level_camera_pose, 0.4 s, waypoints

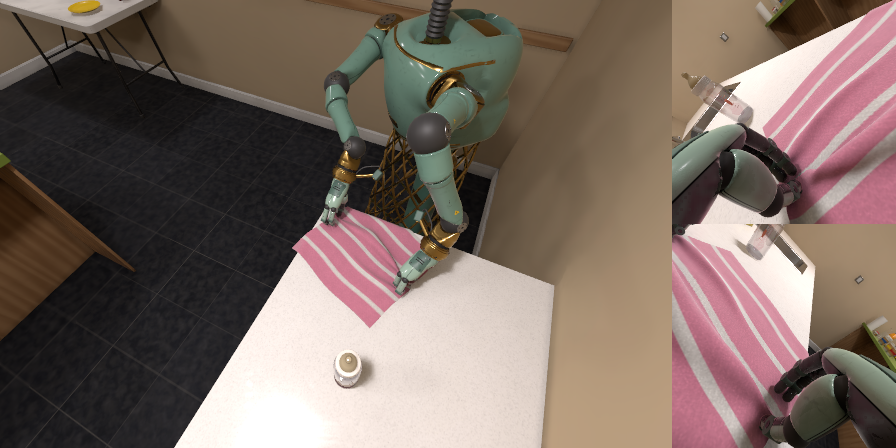R -2 701 510, -2 100 -5, -58 -6 -82, 25, tips 13 22 104, 18 59 105, 4 60 105. L 165 704 314, -4 100 -4, 72 6 69, 7, tips 14 -33 102, 18 -50 104, 4 -54 104. Camera 714, 0 82 57, 100 0 0
R499675378498600495442494418025t500500500i500500500m500500500 L541676328496600496572506569007t500500500i500500500m500500500

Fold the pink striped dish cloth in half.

R500676378498600494442494418012t500511498i500492498m500495499 L541677329496600496572505569022t499512503i500494501m500499501
